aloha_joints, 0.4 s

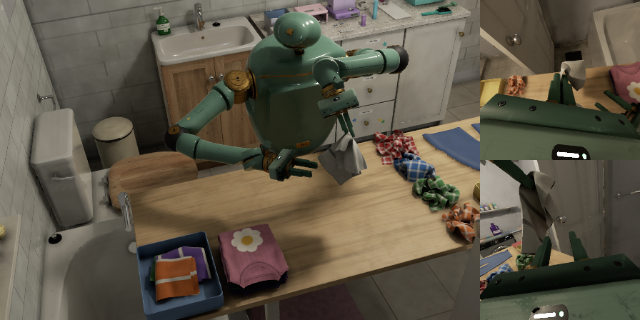R joints 77 63 -77 121 118 18 -52, 577 -135 258, 70 71 13, 71 -70 0, 35. L joints 130 4 -87 81 104 -112 91, 606 -27 385, 76 7 -64, -20 -92 -34, 2. Torso joints 239. Base. Camera 1690 -587 1243, -77 16 -62, 26 96 -7
[2.272, 0.064, -1.524, 1.415, 1.810, -1.956, 1.589, 0.02, 1.344, 1.098, -1.347, 2.104, 2.062, 0.311, -0.912, 0.32, 0.239, 0.000, 0.000, 0.000]

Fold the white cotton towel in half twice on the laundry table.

[2.272, 0.064, -1.524, 1.415, 1.810, -1.956, 1.589, 0.03, 1.345, 1.097, -1.346, 2.102, 2.062, 0.309, -0.910, 0.32, 0.239, 0.000, 0.000, 0.000]
